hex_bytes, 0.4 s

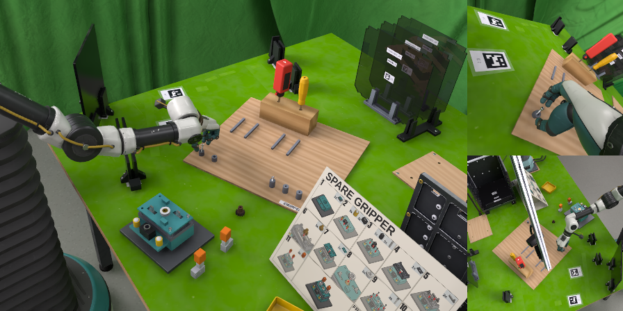R -70 1037 1244, 0 100 0, 57 0 82, 32, tips 15 23 125, 24 70 125, 6 70 125, -10 40 66, -21 39 59. Base. Camera 1088, 2 66 75, 100 -3 0

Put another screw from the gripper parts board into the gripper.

7FB7F6832801809800AAC800800800800800800800800800800800800800800800800800800
